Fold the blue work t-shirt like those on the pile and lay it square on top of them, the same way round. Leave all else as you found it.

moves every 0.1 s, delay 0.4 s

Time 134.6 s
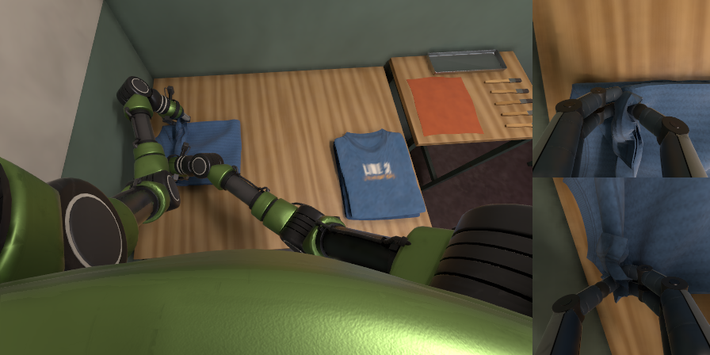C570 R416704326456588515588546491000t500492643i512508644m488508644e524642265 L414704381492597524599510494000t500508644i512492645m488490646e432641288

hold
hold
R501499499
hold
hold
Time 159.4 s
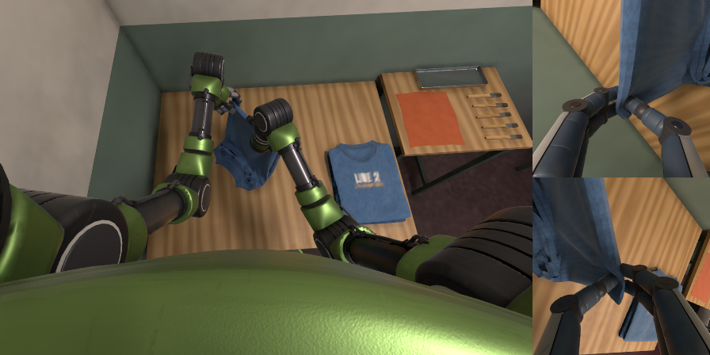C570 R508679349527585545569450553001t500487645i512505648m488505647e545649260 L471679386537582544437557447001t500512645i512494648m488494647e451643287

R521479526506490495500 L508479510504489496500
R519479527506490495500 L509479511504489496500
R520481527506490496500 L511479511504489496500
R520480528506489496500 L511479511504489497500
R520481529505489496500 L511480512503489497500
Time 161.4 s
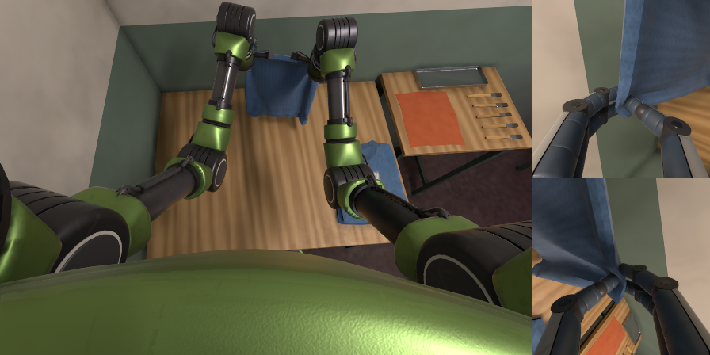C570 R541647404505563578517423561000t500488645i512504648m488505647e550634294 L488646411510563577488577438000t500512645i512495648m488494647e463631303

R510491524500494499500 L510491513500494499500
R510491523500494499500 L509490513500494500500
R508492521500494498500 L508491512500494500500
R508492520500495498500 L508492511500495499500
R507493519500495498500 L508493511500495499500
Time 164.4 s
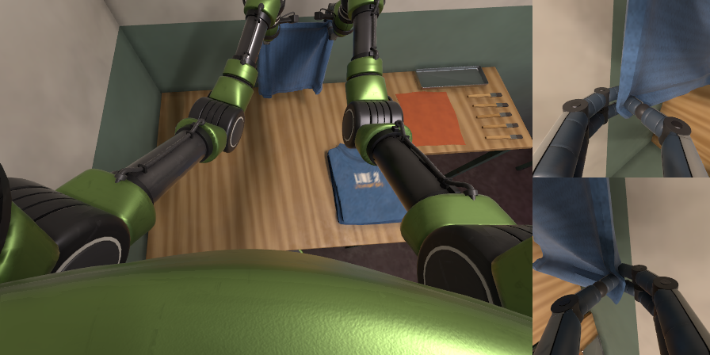C570 R552638432490564576498424565000t500488644i512504648m488505647e556611317 L499638427493565576504576435000t500512645i512495648m488494647e473613318

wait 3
B498495500
B495487500
B491477500
L504497496500500500500 B487467499
B483458499
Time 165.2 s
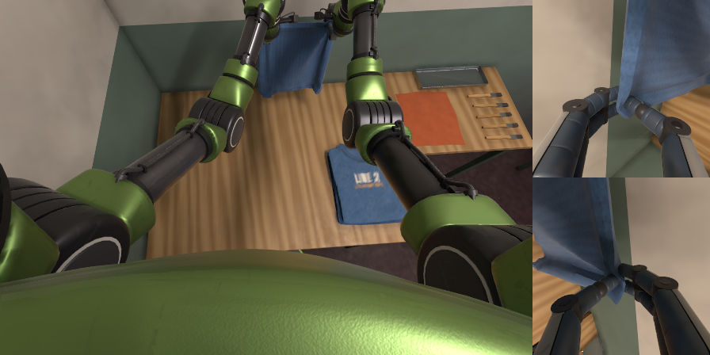C570 R552638432490564576498424565000t500488644i512504648m488505647e557611316 L499638427493565576504576435000t500512645i512495648m488494647e473613318

B480451499
B479446499
B477442499
B476440499
B476440499
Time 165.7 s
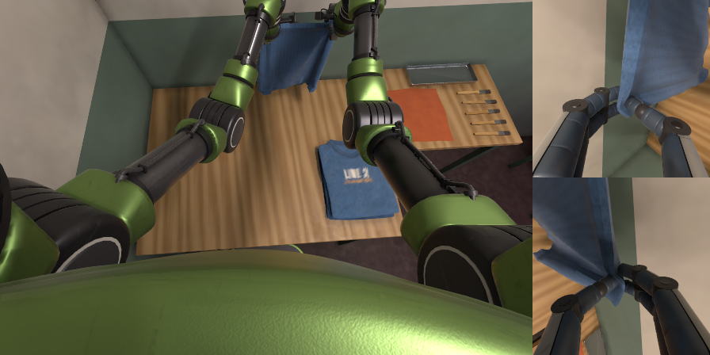C570 R553638431491565576498424565000t500488644i512504648m488505647e560611314 L500638427493565576504576435000t500512645i512495648m488494647e477613316

B478442499
B479446499
B480450499
B482457499
B486465499
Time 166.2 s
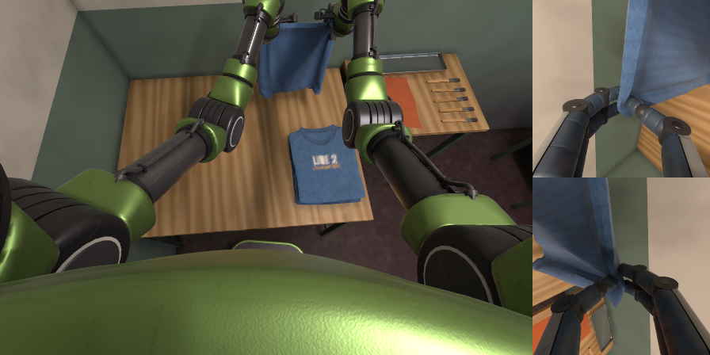C570 R551638432490564576498424565000t500488644i512504648m488505647e559611315 L499638427493565576504576435000t500512645i512495648m488494647e475613317

B490474499
B494483500
hold
hold
hold
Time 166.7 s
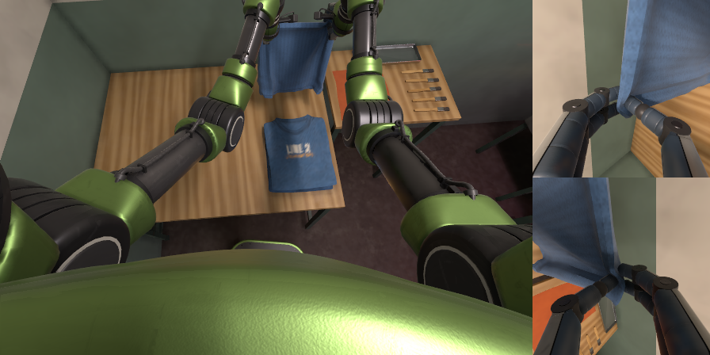C570 R551638432490564576498424564000t500488644i512504648m488505647e555611317 L498637428493565576504576435000t500512645i512495648m488494647e472613319

hold
hold
hold
hold
hold
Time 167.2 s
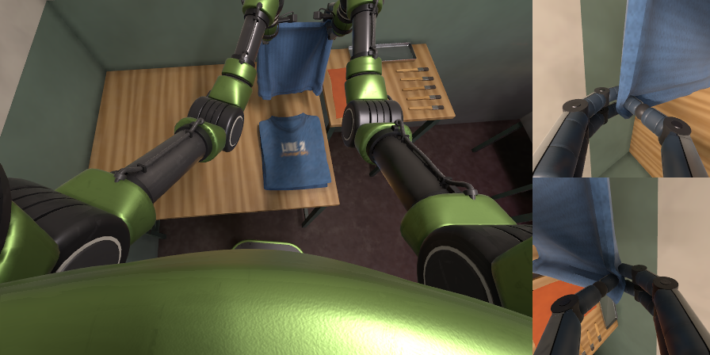C570 R551638432490565576498424565000t500488644i512504648m488505647e556611316 L499638427493565576504576435000t500512645i512495648m488494647e473613318

hold
hold
hold
hold
hold
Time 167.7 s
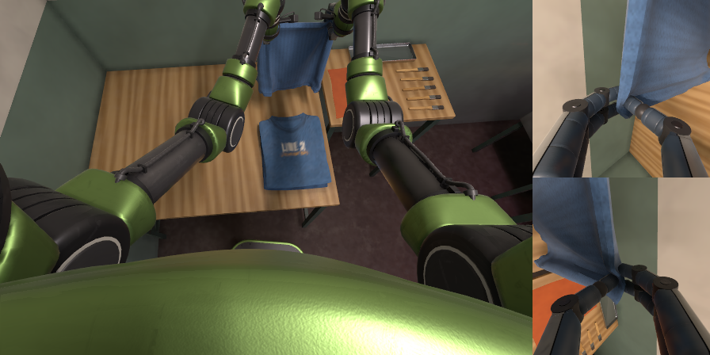C570 R551638432490564576498424565000t500488644i512504648m488505647e555611317 L499638427493565576504576435000t500512645i512495648m488494647e472613318

hold
hold
hold
hold
hold
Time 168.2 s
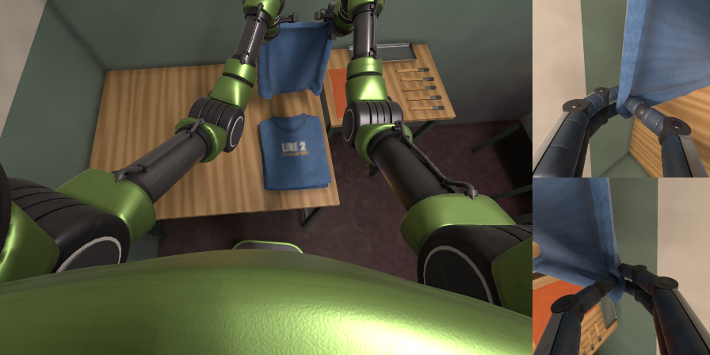C570 R552638432490564576498424565000t500488644i512504648m488505647e556611317 L499638427493565576504576435000t500512645i512495648m488494647e473613318

hold
hold
hold
hold
hold
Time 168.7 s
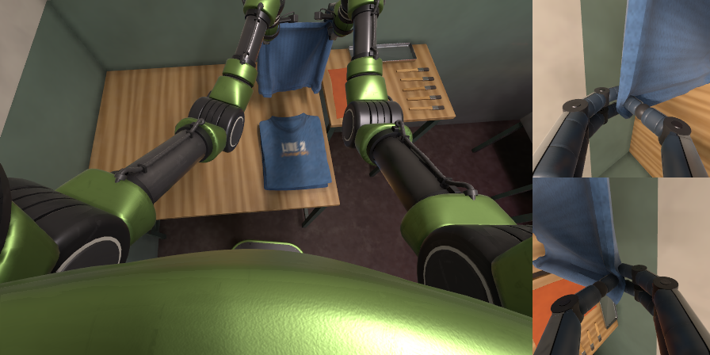C570 R552638432490564576498424565000t500488644i512504648m488505647e556611316 L499638427493565576504576435000t500512645i512495648m488494647e473613318

hold
hold
hold
hold
hold
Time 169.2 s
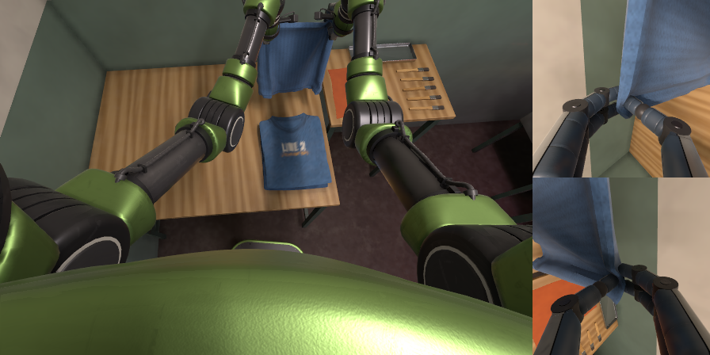C570 R552638432490564576498424565000t500488644i512504648m488505647e556611317 L499638427493565576504576435000t500512645i512495648m488494647e472613318

R499504498500500499500 L499504497
R499509497 L498509496
R499514496 L498514496
R500515495501500499500 L498515496
R500516493 L498517494
R500517491501500498500 L498517491501499499500
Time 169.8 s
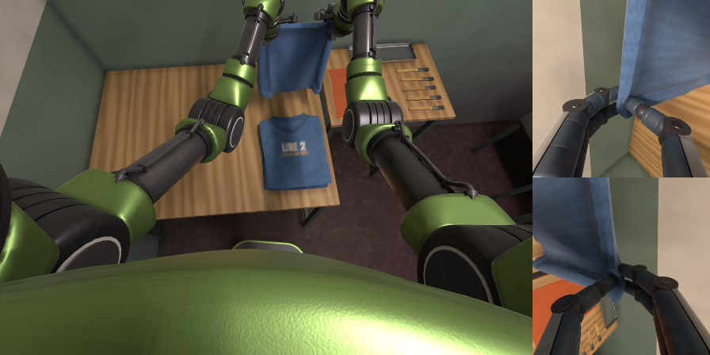C570 R551639432491565576497424565000t500488644i512504648m488505647e556612316 L499639427493565576504576435000t500512645i512495648m488494647e472614318

R500517490 L499517489
R500517488501500498500 L498518487
R500517486 L498517486501500500500
R500518484501500498500 L497518484501500500500
R500518482 L498518482
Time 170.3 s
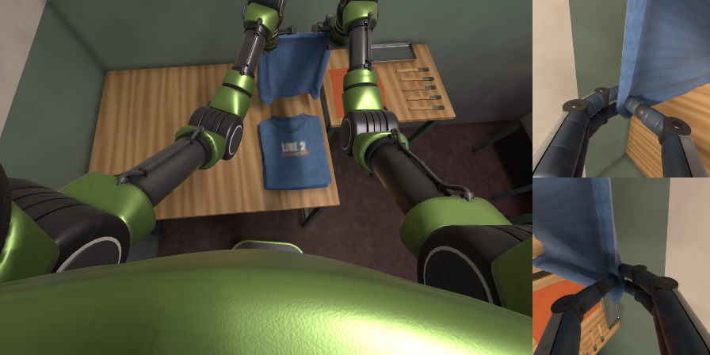C570 R551647429492564576496423564000t500488644i512504648m488505647e555616312 L498647424493565576505576436000t500512645i512495648m488494647e471618314

R500517481 L499518481501500499500
R501517479 L500518479
R502517479 L500518478501500500500
R502518478501500499500 L501517477
R502517478 L502517477
